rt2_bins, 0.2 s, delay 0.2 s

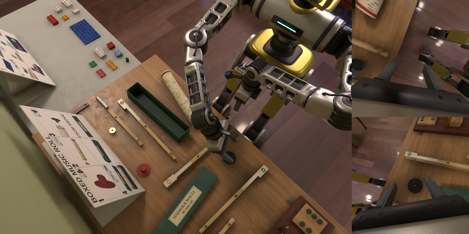R 499 108 872, -24 61 -76, 93 37 0, 72. L 313 20 886, 0 0 -100, -100 -6 0, 68. Base. Camera 919 152 1805, -37 -27 -89, -65 76 3

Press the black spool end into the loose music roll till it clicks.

0 128 129 121 131 129 123 88 128 128 128 128 128 128 96 128 128 128
